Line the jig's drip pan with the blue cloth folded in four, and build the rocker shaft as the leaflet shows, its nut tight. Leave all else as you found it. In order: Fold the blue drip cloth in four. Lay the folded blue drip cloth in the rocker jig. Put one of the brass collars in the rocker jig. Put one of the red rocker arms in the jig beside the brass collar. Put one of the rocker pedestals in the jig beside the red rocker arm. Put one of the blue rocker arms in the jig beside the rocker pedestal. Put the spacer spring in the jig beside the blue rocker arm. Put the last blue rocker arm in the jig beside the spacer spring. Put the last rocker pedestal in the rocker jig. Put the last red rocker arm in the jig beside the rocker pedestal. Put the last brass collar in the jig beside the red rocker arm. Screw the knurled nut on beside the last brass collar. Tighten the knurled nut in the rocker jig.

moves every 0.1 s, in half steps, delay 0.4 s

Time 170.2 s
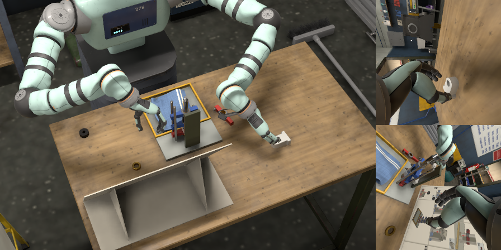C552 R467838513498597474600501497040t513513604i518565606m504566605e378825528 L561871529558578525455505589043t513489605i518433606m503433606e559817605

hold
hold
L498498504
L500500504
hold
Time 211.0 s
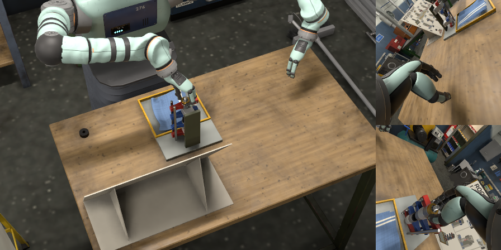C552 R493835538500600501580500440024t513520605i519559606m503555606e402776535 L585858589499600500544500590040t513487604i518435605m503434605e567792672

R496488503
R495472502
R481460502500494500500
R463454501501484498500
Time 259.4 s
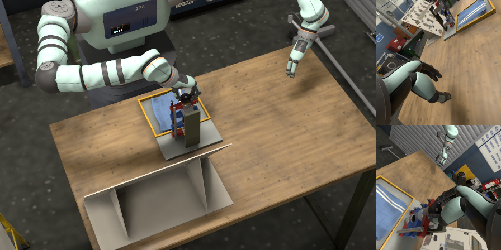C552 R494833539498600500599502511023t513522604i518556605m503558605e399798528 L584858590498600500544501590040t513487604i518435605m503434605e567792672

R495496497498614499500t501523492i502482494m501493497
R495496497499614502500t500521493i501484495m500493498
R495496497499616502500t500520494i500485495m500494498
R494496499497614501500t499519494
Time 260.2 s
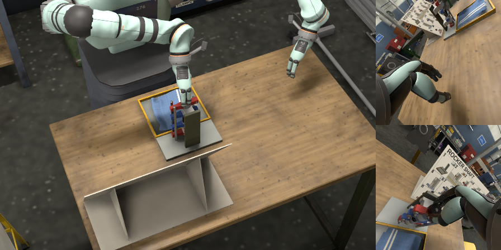C552 R494833538501600502495502400024t514520604i519556605m503557605e422765549 L585859590498600500544500590040t513487604i518435605m503434605e567792672

Rt502518496i498489497m500495499
Rt502520494i498488496m500495498
R495496502500496500500t502517496i499490497m500496499
R495496502500480500500t500506499i500496499m500498499
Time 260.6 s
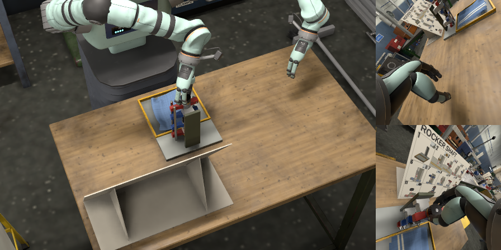C552 R494833537502600501456502410024t512520604i519555605m503557605e433762560 L585859589498600500545500590040t513487604i518435605m503434605e567792672

R495496502500458500500t500499500i501500500m500501500
R495498502500426500500t499499500i500501500m500502500
R496498503500400500500t498498500i500502500m500503500
R496498503501390498500i500502500m500503500
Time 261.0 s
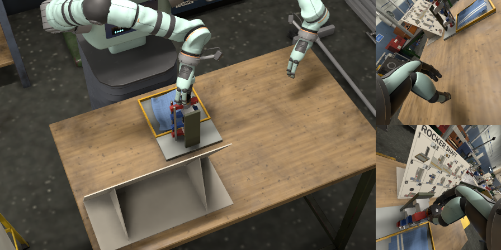C552 R494833537501600501458501409024t513519605i518555605m503557605e433762560 L585858589498600500544501590040t513487604i518435605m503434605e567792672

R496498503501388498500t499496499i500503499m500504500
R498496504501388498500t500497499i501503499m500502500
R498496504499388497500
R496496503499388497500i500502500
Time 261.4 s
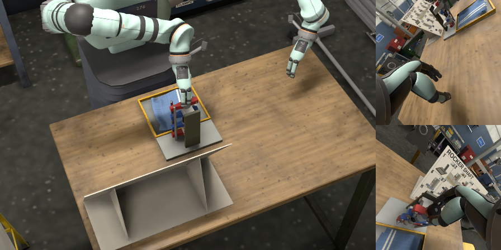C552 R494833538500600501517501401029t512517605i519558606m503559605e422764550 L584858589498600500545501590040t513487604i518435605m503434605e567792672

R496496503499388497500t500501500
R496496503501388498500t501502500i499501500m500501500
R496496500501388498500
R497498501502390496500i499500500
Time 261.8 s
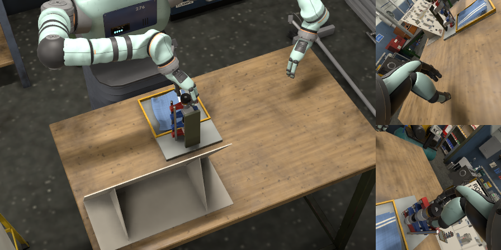C552 R494833538498600501584502446035t512514604i520561605m503562605e403779534 L584858589498600500544500590040t513487604i518435605m503434605e567792672

R497498501502388496500
R497496501499388497500
R496496503499396497500
R496496503501434498500
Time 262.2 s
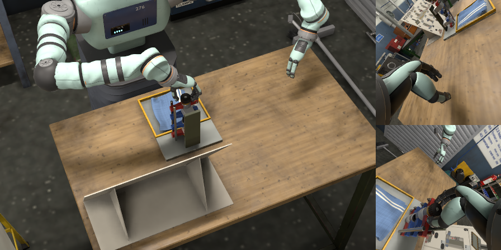C552 R494833539498600499596502527035t513515604i519562605m503562605e398796528 L584858589499600500544500590040t513487604i518435605m503434605e567792672

hold
hold
hold
hold
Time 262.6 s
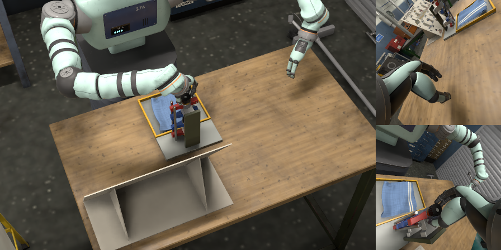C552 R493833540499600499551501586034t513515604i518562605m503563605e412805530 L585858589499600500544500590040t513487604i518435605m503434605e567792672

R499496502t500502500i500499500m500498500
R501496503500506500500t500504500i500496500m500495500
R501496503500516500500
R497496501500532500500t500499500i500496500m500495500
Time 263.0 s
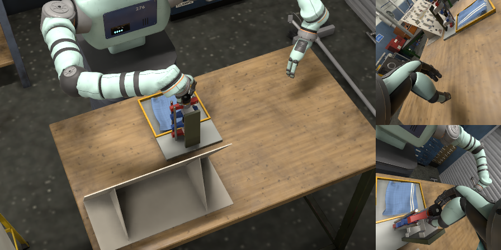C552 R493833539500600499547501588034t513515604i518562605m503563605e414805530 L584858589499600500545500590040t513487604i518435605m503434605e567792672

R496498503500564500500i500497500m500496500
R496498503498592499500t500499500i500496500
R497496501499604497500t501506500i500498500
R497496501501608498500t502521496i499489497m501494498
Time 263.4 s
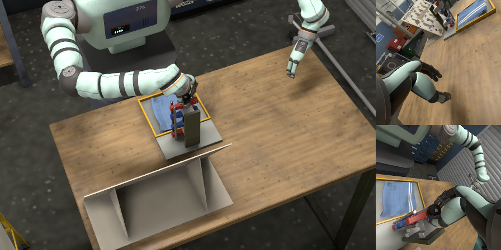C552 R494833540499600499555501584029t513517604i518559605m503558605e414805530 L585858589498600500545500590040t513487604i518435605m503434605e567792672

R497496501501606498500t503533488i499481492m501489495
R497496501501606498500t504535485i499478491m501487494
R496496498501608498500t504535484i499477490m500484493
R496494498498608499500t504534485
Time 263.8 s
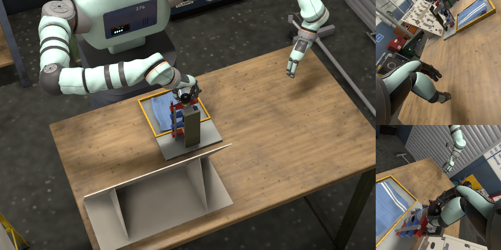C552 R494833539498600499596502529027t513517604i518557605m503557606e401800528 L584858590498600500544501590040t513487604i518435605m503434605e567792672

R496494498498608499500t504531487i497479492
R493494496498608499500t503528489i499481493m502485495e580422564
R491494495499608502500t503525491i500483494m502487495e590426578
R491494495499602502500t503522493i500485495m501489496e590448578
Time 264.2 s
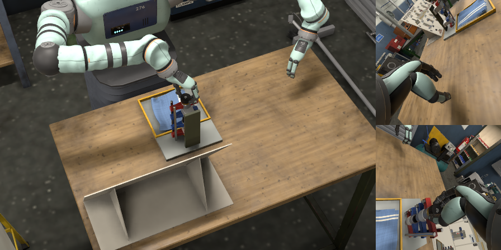C552 R495833539499600502587502451022t512522604i519555605m503557605e400783532 L585858589498600500544500590040t513487604i518435605m503434605e567792672

R490494497497566501500t506520494i500488496m500489496e557474550
Rt510518495i499491497m500489496
Rt512516496i498493498m501490497
Rt513515497m500489496
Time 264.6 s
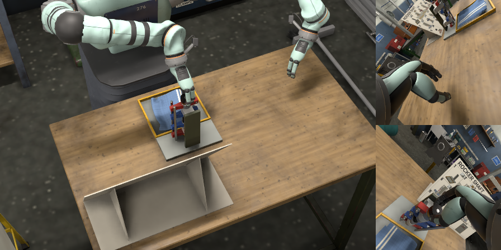C552 R495833538501600503525502403023t508521604i518554605m504558606e415766545 L585859590498600500544501590040t513487604i518435605m503434605e567792672

R491496500499500502500t509511498i498494499m500493498
R496496503499482502500t500505499i500496499m500499499
R500498504499460502500t495501499i501499499m500503500
R500498504500432500500t495500499i501499499m500504500
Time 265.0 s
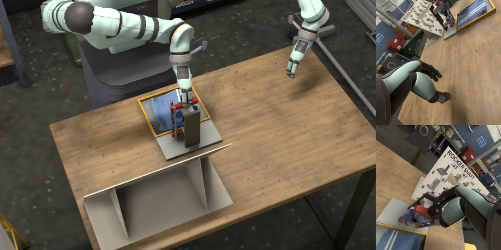C552 R494833538501600501506501400024t508520604i520555605m504557606e422763551 L584858589499600500545500590040t513487604i518435605m503434605e567792672

R498498504500408500500t496499499i501499499m500504500
R495498502500398500500t498498500i500500499m500503501
R495498502501394498500t500495500i500504500m500504500
R495498502501394498500t503497501i499505500
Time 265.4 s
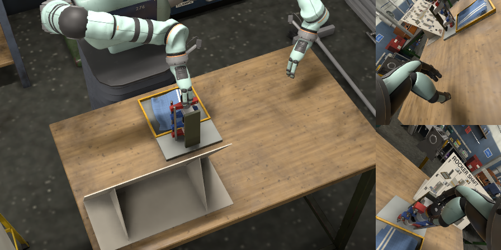C552 R494833538500600501528501404026t509519604i520558605m503557605e419764548 L584858589498600500545500590040t513487604i518435605m503434605e567792672

R496498500501394498500t505499501i498505501
R497498501501394498500i498502501m501500500
R499498502501394498500t503501500
R499498502502394501500t502501500i499499500m500499500
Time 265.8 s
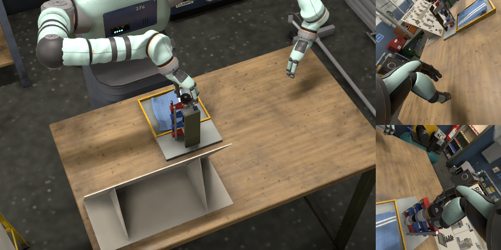C552 R494833539499600500587501451032t507516604i520559605m503562606e403778534 L584858589499600500544500590040t513487604i518435605m503434605e567792672

R498496504502394501500
R495496504503394499500
R496498503501402498500
R498498504501438498500
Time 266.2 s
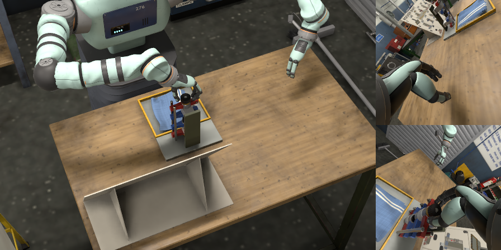C552 R494833539499600499596502529034t511516604i518563606m504563606e398795528 L584858589499600500544500590040t513487604i518435605m503434605e567792672

hold
R496496503499496502500
hold
hold
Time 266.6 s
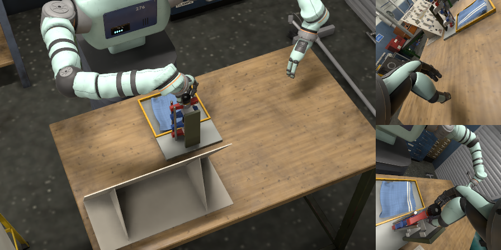C552 R494833539501600499552500585034t512516604i518562606m503562605e412804530 L585858589499600500544500590040t513487604i518435605m503434605e567792672

R497498501500502500500t500503500i500496500m500497500
R496498500500506500500t500505500i500494500m500495500
R496498500500518500500t500501500m500495500
R497498501500532500500t500499500i500495500m500494500
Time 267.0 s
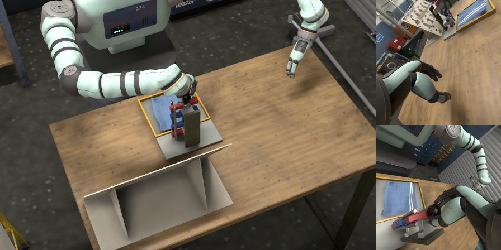C552 R494833540500600499548501588034t512516605i518562606m503562605e415804531 L584858589499600500544500590040t513487604i518435605m503434605e567792672

R497498501500554500500t502514497i500491498m500496499
R497498501500576500500t503529491i499484494m500493497
R496498498500586500500t504537485i499478490m501490495
R496496498501588498500t506535485m501489494e451450499
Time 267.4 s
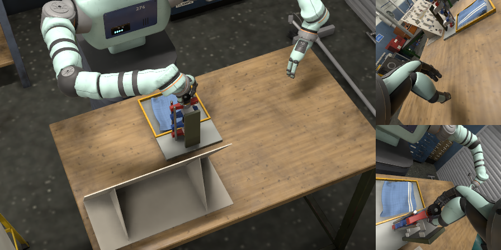C552 R494833539499600499557501582028t512517605i518558606m503558606e413804530 L585858589498600500545500590040t513487604i518435605m503434605e567792672

R499496497501588498500t510532487i497480492m501489495
R501498498500590500500t514528489i496483493
R499498497500590500500t517525491i496484494
R496496498498584499500t520523493i498486495m499491497
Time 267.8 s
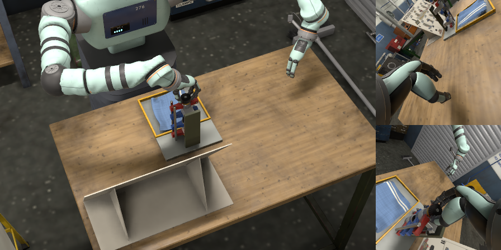C552 R494833539498600500592502539022t506521603i520554605m504557605e402801528 L584858590499600500544501590040t513487604i518435605m503434605e567792672

R496496503498552499500t522519494i497487495m499495498
R495496509498518499500t521515496i498489496m499498499
Rt520512497i498490497m500501501
R500496513500502500500t510509498i500490497
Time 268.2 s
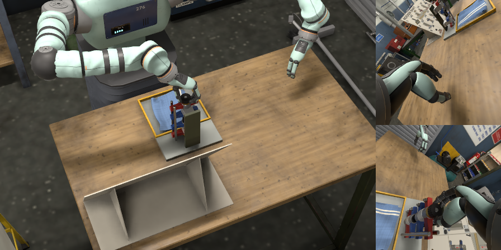C552 R495834538498600501597502474018t501524602i519555605m504554604e398786531 L585859589498600500545500590040t513487604i518435605m503434605e567792672

Rt509513497i500486496m501498500
hold
Ri500486497
R499494515500508500500t510507499i500491498m500501500
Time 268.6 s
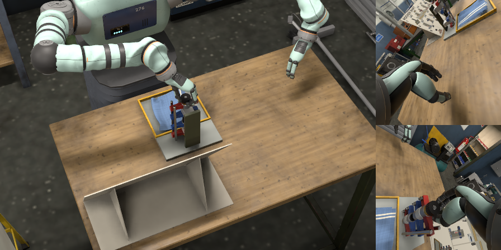C552 R494834536499600500592501460016t505526602i517557605m503552603e399781533 L584858589499600501545500590040t513487604i518435605m503434605e567792672

R499496515500520500500t509497502i500501500m500508502
R502498514502544501500t508489502i500506500m500512502
R501496512500562500500t509488502i500507499m500511501
R501496507497546501500t510490501i500507499
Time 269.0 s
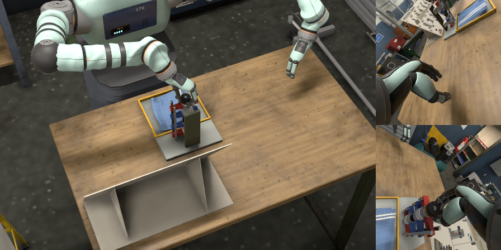C552 R494834537499600500591501458015t503527602i518557605m504552603e399781533 L584858589499600500544500590040t513487604i518435605m503434605e567792672

Rt505495501i500503500
Rt502499500
Rt499501500
Ri500499500
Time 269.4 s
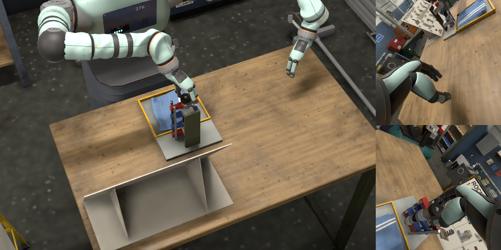C552 R494833539500600501572500431034t510516604i518562605m504563605e404774537 L584858590499600500544501590040t513487604i518435605m503434605e567792672

hold
R497496505500500500500
R497496505
R496496503
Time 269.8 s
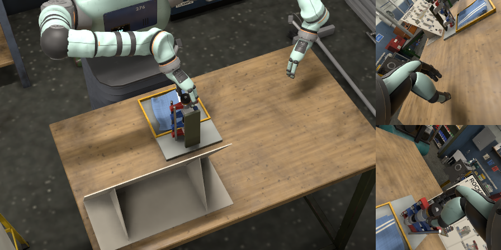C552 R494834538499600501570501428038t513514604i518565605m504564605e406773538 L584858589499600500545500590040t513487604i518435605m503434605e567792672

hold
hold
hold
R498496499t500506500i500495500m500495500
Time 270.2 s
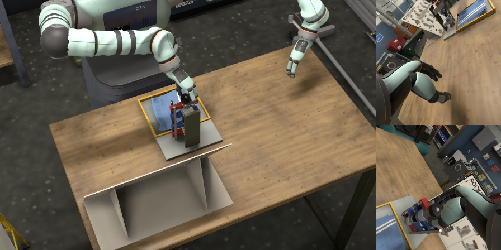C552 R494834539499600501570501428038t513514605i518564605m504564605e406773538 L585858590498600500544501590040t513487604i518435605m503434605e567792672

Rt500511500i500489500m500489500
R496498498500504500500t501509499i500495500m500498500
R496498498500508500500t500499500i500499500m500499500
R497498501500522500500t501509498i499493498m500497499
R497498501500540500500t502524492i499484495m500491497
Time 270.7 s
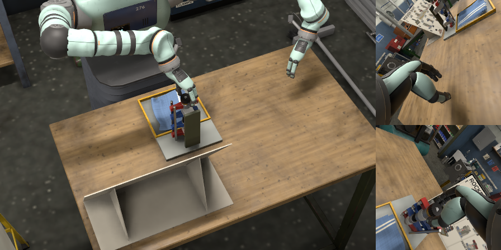C552 R494833538499600501570501428036t513515605i518563605m504564605e406773538 L584858589498600500545500590040t513487604i518435605m503434605e567792672

R498498499500552500500t504536485i499476491m500487496
R496496498500560500500m500489496
R495496497498564499500t507537483i498477491m500488496
R494496499498560499500
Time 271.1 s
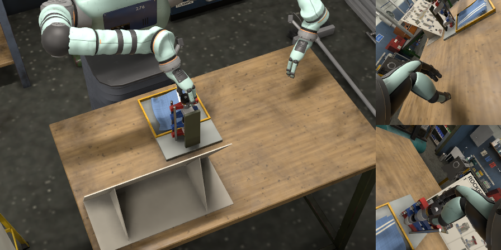C552 R494834538499600501563501423028t513518605i518559605m504559605e408771539 L584858589499600500544500590040t513487604i518435605m503434605e567792672

R494496499500538500500t512534485i497479492
Rt514531487i498481493m501489496
Rt517529489i497484494m501490496
Rt516525491i495487495m500491496
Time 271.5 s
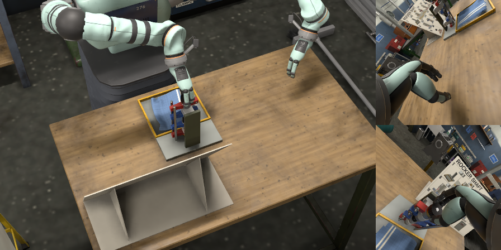C552 R494834538500600501525501403022t507521604i520555605m503557605e418764548 L585859590498600500544501590040t513487604i518435605m503434605e567792672

R494496499499500502500t512518495i497489496m500494498
R496496500500494500500t503507499i500495499m500498500
R500496500500482500500t497500500i502498500m500502501
R500496500500454500500i501499500m500503501
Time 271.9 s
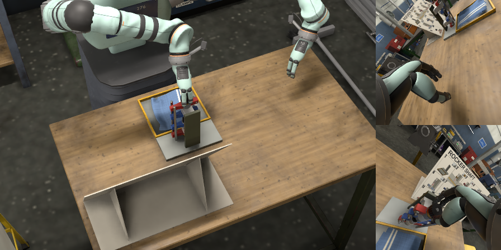C552 R494834538501600501508501400021t505522603i521554605m504557605e422762552 L585858589498600500544500590040t513487604i518435605m503434605e567792672

R500496500500430500500t497500499i501500499m500504500
R497498501500420500500t498500499i502501499m500504500
R494498499500424500500t500496499i501505500m500506500
R494498499501452498500t504494500i499507500m500506500
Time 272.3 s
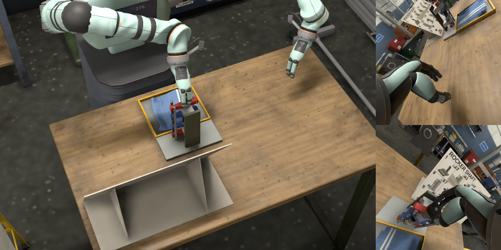C552 R493833537500600501515501401024t508519604i520557606m503556605e420763550 L584858589499600500545500590040t513487604i518435605m503434605e567792672

R497496501501482498500t506496500i497506500m500503500
Rt505499501i497503500
Rt504501500i497501500
R496498503
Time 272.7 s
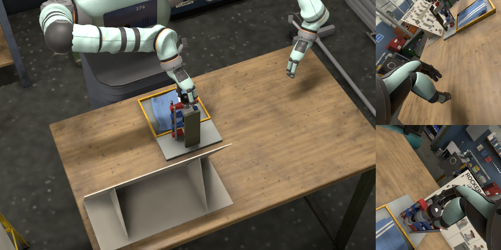C552 R494833538499600501564501424029t505517604i522558605m503561605e408772539 L584858589498600500544500590040t513487604i518435605m503434605e567792672

Rt501501500
Rt501506500i500495500m500495500
R496500503500502500500t501511500i500490500m500489500
R497502505500504500500t501509499i500495499m500497499
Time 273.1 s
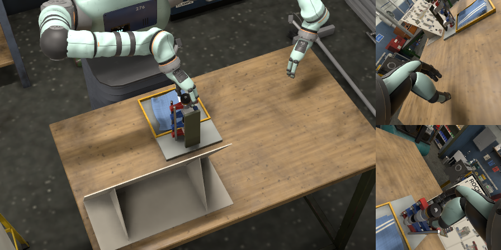C552 R494833538499600501570501429038t511514604i519564605m503564605e406773538 L585858590498600500544501590040t513487604i518435605m503434605e567792672

R497500505498506499500t502520495i499488497m500495498
R496498503500516500500t504531487i499480493m500493496
R497496501500530500500t505533485i499478492m500490496
R500496500500546500500t506534485i499475491m501488496
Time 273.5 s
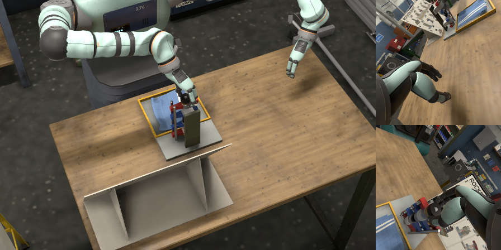C552 R494834538499600501570501428029t513518604i518560605m503560605e406773538 L584858589499600500545500590040t513487604i518435605m503434605e567792672

R500496500500558500500
R497496501500562500500t511534485m501487496
R495496502498564499500t514534484i498478491
R493496501498550499500t518532486i498480492m500488496
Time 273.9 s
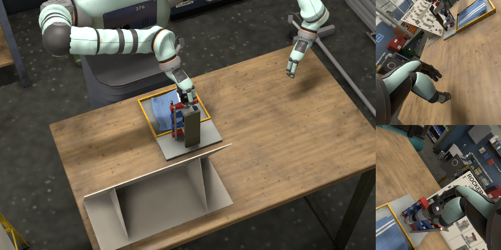C552 R494834538499600501560501420023t510523603i518558605m503558604e409771540 L584858589499600500544500590040t513487604i518435605m503434605e567792672

R494496503500524500500t520529488i498482493m500490496
Rt520526490i500483494m499494498
Rt519524491i498484495
R503496504t519523491m500495498
